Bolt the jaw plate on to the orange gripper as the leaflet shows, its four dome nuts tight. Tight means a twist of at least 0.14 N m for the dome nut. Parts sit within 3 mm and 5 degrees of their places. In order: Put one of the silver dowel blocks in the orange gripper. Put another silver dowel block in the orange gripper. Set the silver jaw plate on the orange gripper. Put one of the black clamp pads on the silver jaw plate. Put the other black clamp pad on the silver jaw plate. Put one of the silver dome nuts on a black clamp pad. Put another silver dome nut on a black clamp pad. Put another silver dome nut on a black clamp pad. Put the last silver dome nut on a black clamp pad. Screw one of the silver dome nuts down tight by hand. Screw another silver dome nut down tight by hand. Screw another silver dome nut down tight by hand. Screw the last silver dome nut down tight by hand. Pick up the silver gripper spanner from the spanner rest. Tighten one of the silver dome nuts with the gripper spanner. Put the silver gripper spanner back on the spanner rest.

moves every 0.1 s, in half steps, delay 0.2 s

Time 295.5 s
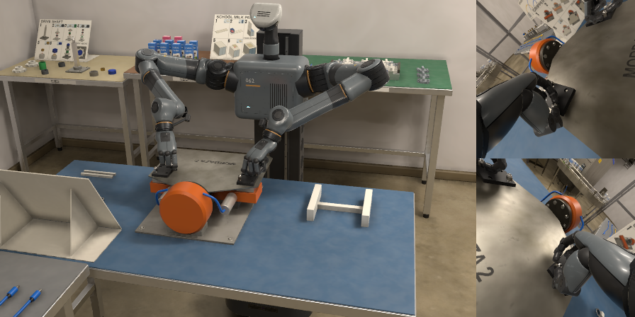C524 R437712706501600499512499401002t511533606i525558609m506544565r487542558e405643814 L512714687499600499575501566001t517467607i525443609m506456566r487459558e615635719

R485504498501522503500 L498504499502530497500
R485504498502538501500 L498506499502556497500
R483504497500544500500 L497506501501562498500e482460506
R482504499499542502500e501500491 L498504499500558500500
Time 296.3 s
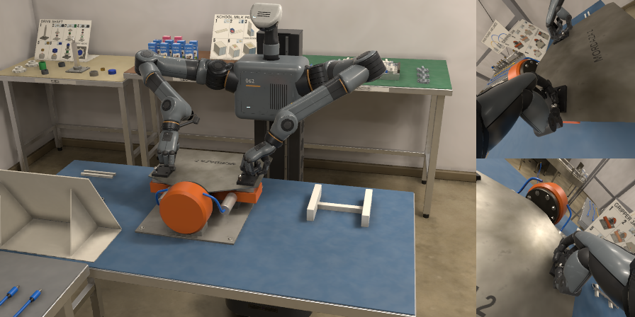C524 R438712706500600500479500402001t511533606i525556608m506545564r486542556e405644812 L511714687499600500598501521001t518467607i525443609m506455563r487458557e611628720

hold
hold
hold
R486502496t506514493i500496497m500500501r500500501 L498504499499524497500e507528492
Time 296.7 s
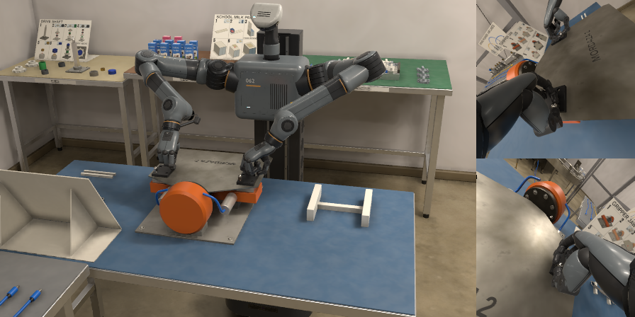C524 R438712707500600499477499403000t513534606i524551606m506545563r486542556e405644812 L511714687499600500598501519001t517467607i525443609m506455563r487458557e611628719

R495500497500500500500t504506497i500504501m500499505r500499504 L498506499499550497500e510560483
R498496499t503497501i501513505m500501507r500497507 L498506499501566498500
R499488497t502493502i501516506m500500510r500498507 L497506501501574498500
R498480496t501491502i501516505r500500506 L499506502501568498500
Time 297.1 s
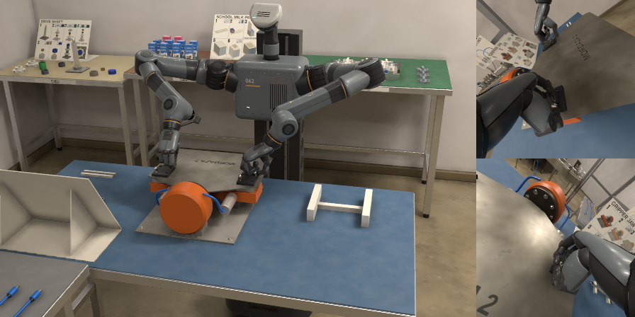C524 R438711707499600499477499403000t516536606i524548603m506544566r487541559e405644812 L511714687500600499600500497002t518467607i525443609m506455563r487458557e612634718

R498476496t500495501i501511503 L499506502502542501500
R495478497t500498500i500504501r500500502
R486488496501502498500i500499500
R480500495503494499500
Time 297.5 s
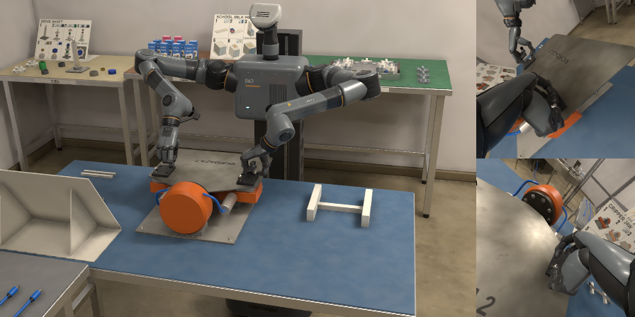C524 R438707707500600499477499403010t517529608i526566610m506544575r487541566e405643813 L511714688499600500591501460002t519468608i525444609m506455563r487458557e608643714

R485504493503470499500
R494504494501452498500t500501500
R500502496498444499500
R500502496500442500500
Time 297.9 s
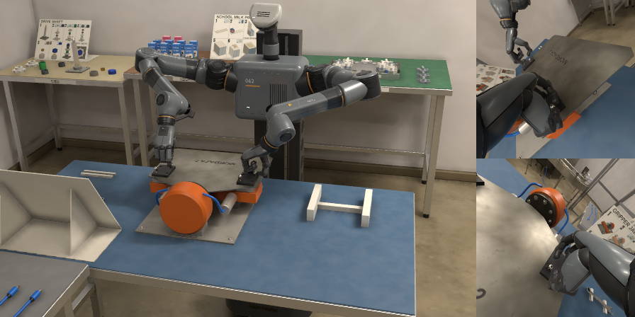C524 R435706706500600500491500400009t517528608i526564609m506544575r487540566e405642814 L511714688499600500591501459002t517468607i525444609m506455563r487458557e608644714

R500500496501442498500
R503506495501450498500
R502520497501472498500
R500530500
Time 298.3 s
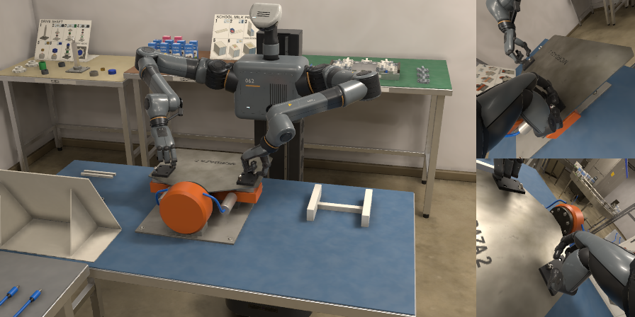C524 R435706706500600500532500405008t517529608i526564609m506544575r487540566e406641814 L511714688499600500591501459002t517468607i525444609m506455563r487458557e608644714

hold
R498508499500500500500
hold
hold
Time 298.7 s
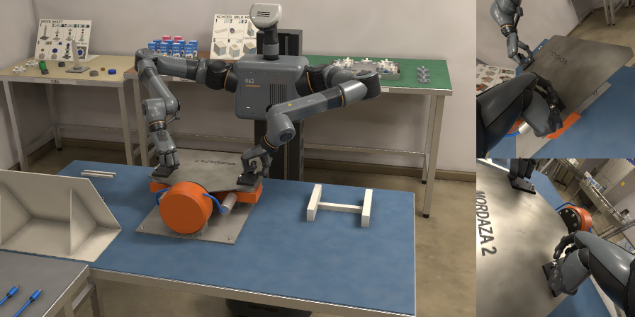C524 R436710706500600500539500408008t517529608i526564609m506544575r487540566e405642812 L511714688499600500591501459002t517468607i525444609m506455563r487458557e608644714

hold
hold
hold
R498502496
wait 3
R498504499500516500500t500503500i499495500 L496506495499524497500
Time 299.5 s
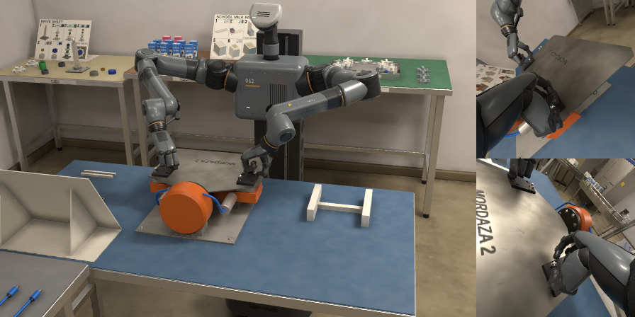C524 R436710705500600500539500408008t517529608i526564609m506544575r487540566e405642812 L511714688499600500591501459002t517468607i525444609m506455563r487458557e608644714

R497508498500532500500t500504500 L496506495499548497500
R496510500499540502500i499494500 L496506495500558500500t501484492r500499500
R497510498499538502500t500497500i499494500 L495506497500556500500e452516483
R498508499500524500500i499495500 L495506497500536500500
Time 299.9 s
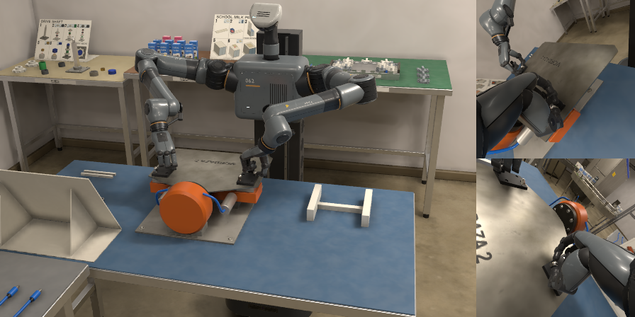C524 R435711706500600500525500403004t517531608i525560609m506544575r487540566e405642813 L511714688500600500580500440002t519468607i525444609m506455563r487458557e605646712

R498508499t501499499i500500499
Rt502508497i500496497m500500499r500500499
Rt503515494i499490493m500500497r500500497 L496504495499502497500
Rt503517492i499486491
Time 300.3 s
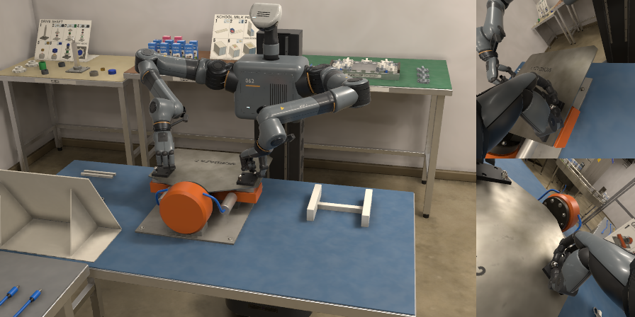C524 R435711705500600499511499401004t516529607i525556608m506544575r487540566e405643813 L511714688499600500566501425002t519468607i525444609m506455563r486457557e599648710

R498506499500504500500t503516493m500500497r500500497
R497506501502520501500t503517493i499485491m500500497r500500497
R497506501502536501500m500500497r500500497
R495506501502544501500m500500497r500500497
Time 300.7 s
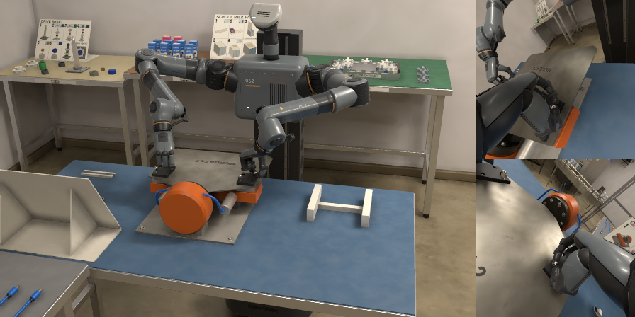C524 R435711706500600499507499400001t516532607i525556608m506544571r487540563e405643814 L511714688500600501566501424002t517468607i525444609m506455563r486457557e599648710

R495506501500548500500
R495506501500548500500m500500497r500501497
R495506501502544501500e499504478
R497506501502528501500i499485490m500500497
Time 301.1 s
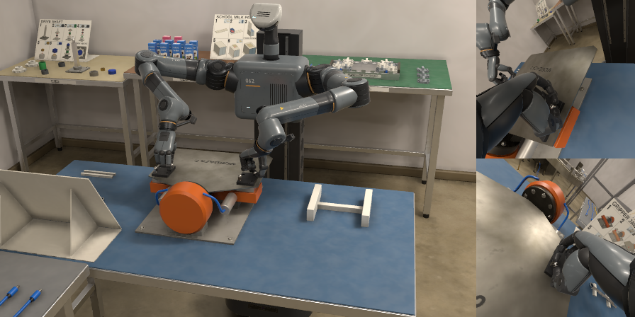C524 R435711706500600499475499403000t514533607i525555608m506544568r487540559e405645812 L511714688500600501566501424002t517468607i525444609m506455563r486457557e598648710

Rm500500497r500501499
hold
hold
hold
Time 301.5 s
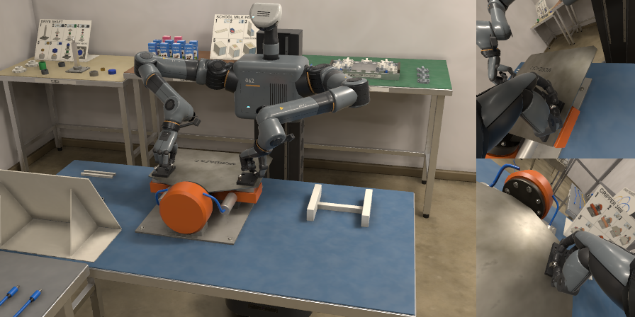C524 R435711706500600499459499409000t514534607i525555608m506544564r487542557e405645810 L511714688500600501565501424002t517468607i525444609m506455563r486457557e598648710

R500498500t504508497i500492496 L496498495t500491497i499508496
R500494500t500499500i500499500 L493492496t500501500i500501500
R500492500i500501500 L493492496i500499500
R501494498500494500500t500498500i500502500 L495494497498494499500t500502499i500498499
R501498498500470500500t500498500i500503500 L501498498498464499500t500502499i500498499
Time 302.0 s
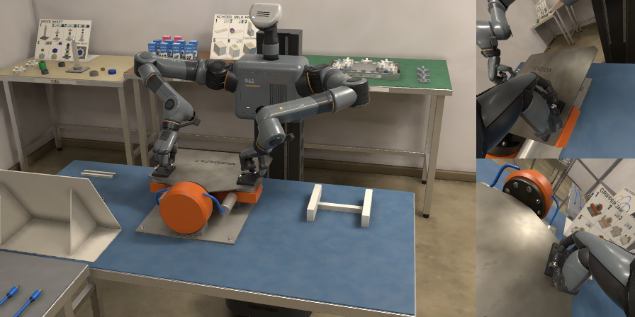C524 R435711706500600500459500409000t513533607i525555609m506544563r487542557e405645810 L511714688500600501565501424003t517469608i525444609m506455563r486457557e598648710

R501500498500444500500t500497500i500503500 L502500497500432500500t500503500i500497500
R504500498500432500500t502495500i501507500m500499504r500499504 L504498498499414502500i500495500m500500502r500501501e562464528
R504500498501432498500t503497500m500499507r500499505 L504498498499412502500t500501500i500495500m500501506r500501505
R501500498501436498500t503499500m500499507r500499505 L504498498499420502500t500499500m500502507r500503507e538448530
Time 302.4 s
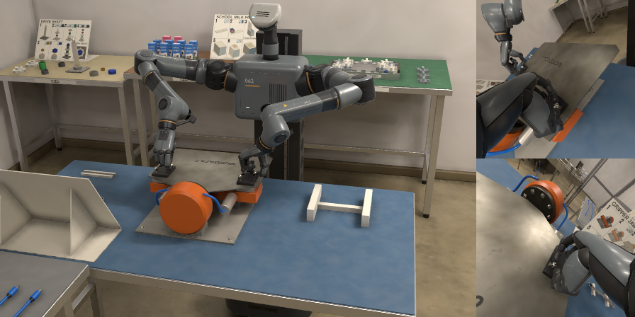C524 R435710706500600500486500401004t513531607i525558609m506544563r487542557e405643813 L510713687501600500587499450007t517471607i525441609m506455563r486457557e604646712

R499500497501440498500m500500506r500499505 L501500498501428503500m500501507r500502507e518440528
R501500498501454498500m500501505r500499505 L501500498501430503500m500500506
R503500499500478500500 L502498501499436502500r500500503
L502498504499440502500e520502510
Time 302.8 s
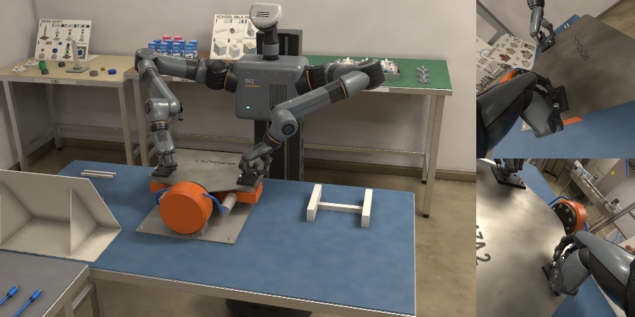C524 R435710705500600500531500405008t517529607i525564609m506543572r487540564e405642813 L511713686501600500600499506008t517471607i525437609m506457572r487460564e612635718

R500498500500500500500m500500501 L502500504499434502500e533548499
R500500500 L504502500499422502500
L504500498499414502500
L503498499499412502500
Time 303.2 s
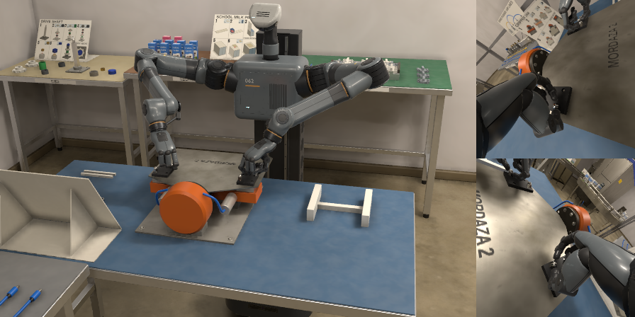C524 R435710705500600500536500407008t517529607i525564609m506544575r487540567e405642812 L512713687501600500586499552008t517471607i525437609m506457574r487460567e615634720

L502498501499412502500
L501498503499412502500
L501500503500414500500e432506470
L503502502501414498500
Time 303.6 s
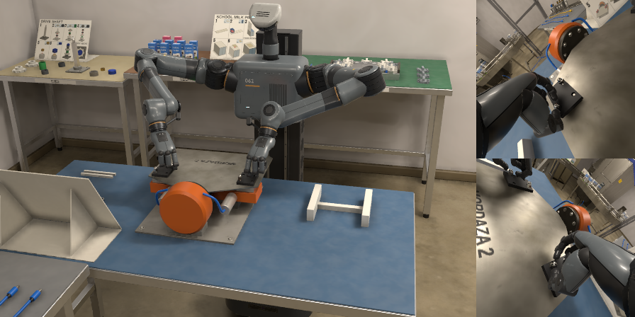C524 R435710705500600500536500407008t517529607i525564609m506544575r487540567e405642812 L513713687500600500537500593008t517471607i525437609m506457574r487460567e612640716

L501500503501436498500
L501500503501470498500
Le487490499
hold
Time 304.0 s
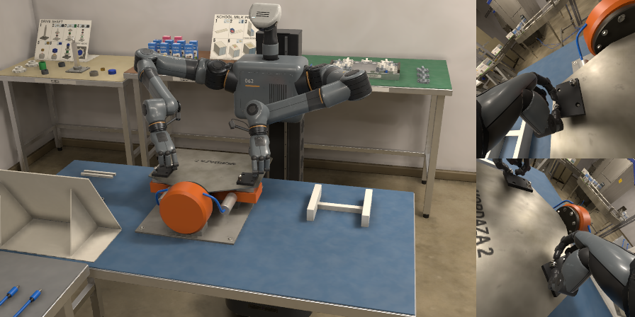C524 R435711705500600500536500407008t517529607i525564609m506544575r487540567e405642812 L513713687499600500485500599008t517471607i525437609m506457574r487460567e599642711

L500500500498500499500
hold
L500500500500500500500
hold
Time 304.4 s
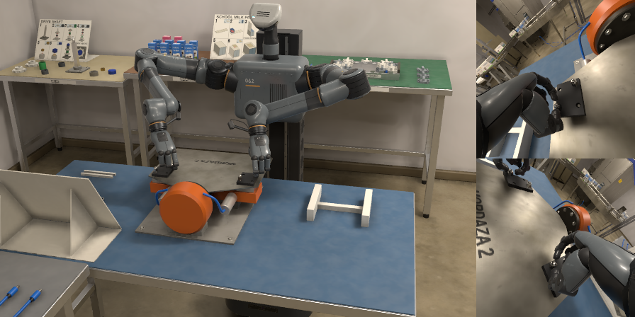C524 R435710705500600500536500407008t517529607i525564609m506544575r487540567e405642812 L513713687500600500484500599008t517471607i525437609m506457574r487460567e598641711

R502498501
R503498502 L500500500
hold
hold
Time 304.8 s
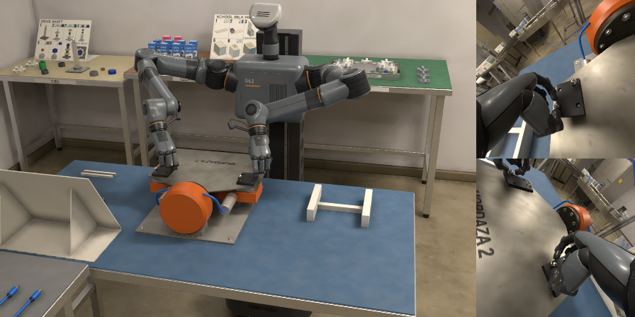C524 R436710705500600500536500407008t517529607i525564609m506544575r487540567e405642812 L513713687500600500484500599008t517471607i525437609m506457574r487460567e598641711

hold
R500506500t501503501i500497500 L500506500t500497500i500503500
R502512501t501504501i500495500 L500512500t500496500i499505500
L500510500
Rt500498500i499495500 L500504500t500502500i499505500
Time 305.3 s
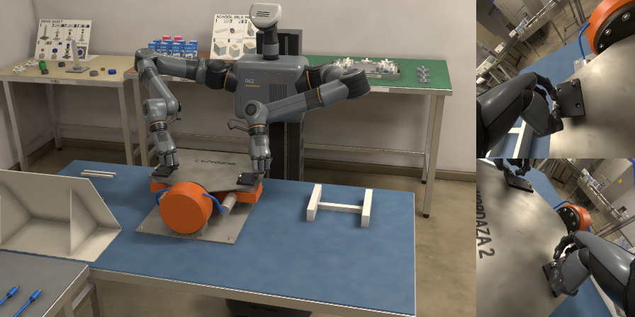C524 R436711705500600500536500407007t517529607i525563609m506544575r487540567e405642812 L513713687500600500484500599007t517470607i525437609m506457574r487460567e598641711

R500506500i499495500 Li500505500
R500506500500504500500i499495500 L501502498500504500500t501496498i499505497m500500499r500500499
R499506502500524500500t501502499i500498499 L500502500501528498500t502487495i499509494m500500497r500500497
R495506504502546501500t502510497i500494496m500500497r500501498 L498502499501552498500t503482492i499512491
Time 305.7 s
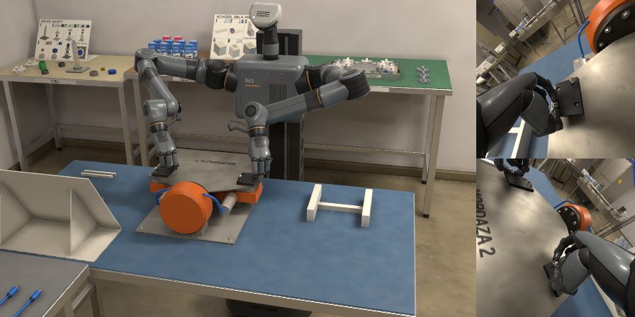C524 R436711705500600500536500407004t517529607i525557609m506544575r487540567e405642812 L513714687500600500484500599004t517470607i525443609m506457574r487460567e597641711

R497504505502556501500t502516493i499489492r500500497 L498502499500564500500t503484493m500500497r500500497
R496504502499558502500t503516493i499487492m500500497r500500497 L498502499500568500500t503483492i499515491m500500497r500500497
R495504504499560502500t504517493i499485491m500500497r500500497 L497502498500568500500m500500497r500500497e549492523
R495504504499556502500m500500497r500500497 L496502500500562500500t502484493m500500497r500500497
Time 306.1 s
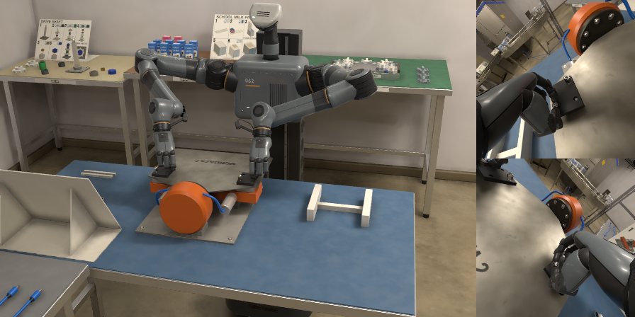C524 R436711706500600500510500400002t516531607i525555608m506544573r487540565e405643813 L513715687500600500516500599002t518468607i525443608m506456571r487460563e605642713

R496504502500536500500t506517492i499484490m500500497r500500497 L496502500500540500500
Rm500500497r500500497 L497502501m500500497r500499497
hold
Rm500500497r500501497
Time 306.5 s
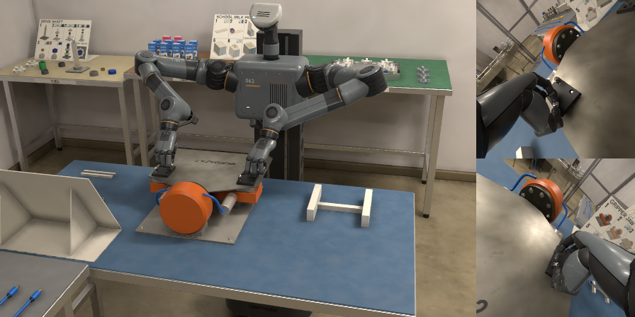C524 R436711706500600499474499403001t514532607i525555609m506544569r487540561e405645812 L513714686500600499555500584001t518467607i525443609m506456568r487460560e613640717

Lm500499498r500499499
hold
R496504502500504500500m500501498r500501499 L497502501500506500500
R496504502500524500500 L495504501501534498500
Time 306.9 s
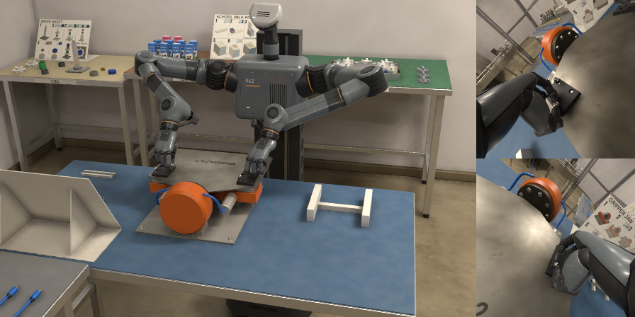C524 R435711706500600499473499404001t514532607i525555609m506544566r487541558e405645812 L513714686500600499555501583002t518467607i525443609m506456565r487459557e614640717

R497504505502544501500 L495504501501564498500
R498504503502552501500e499510467 L495504501501578498500e509474512
R500504504501550503500 L493504503501578498500
R502504504499532502500 L495504504500550500500e485468502
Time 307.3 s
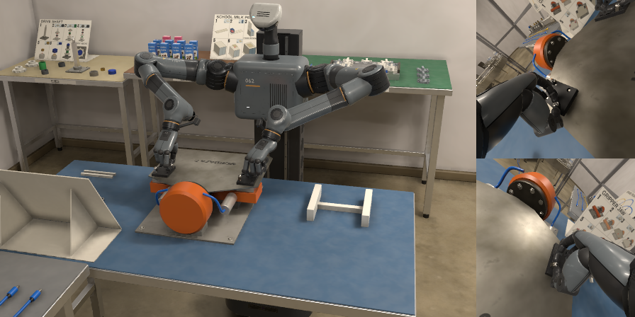C524 R435711706500600500458500409001t514533607i525555609m506545564r487542557e405646810 L512714686500600499574500568002t518467607i525443609m506455564r487458557e616640718

R503502502500514500500 L499504502502520501500
L499504502
hold
hold
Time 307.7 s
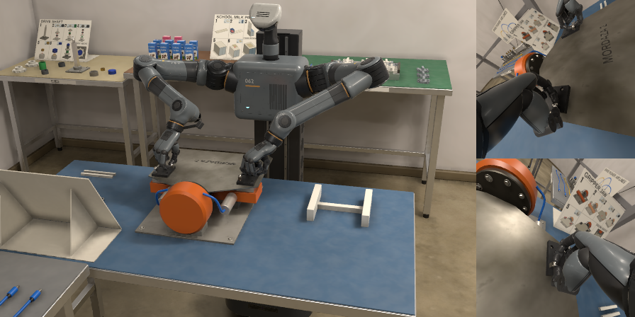C524 R434712707500600499437499422000t514535606i525554608m506545564r487542557e405647805 L511714686499600500593501536002t518468607i525443609m506455564r487458557e615633720

R505496499t505512494i499488491r500501500 L499504502499524497500
R507490500t505505498i500496496m500499504r500499504 L497504501499550497500e485502491
Rt503496501i500506500m500501507r500499505 L497504501501562498500e492534483
R508490498500498500500t503492502i501510501m500499510r500497507 L498504503501566498500
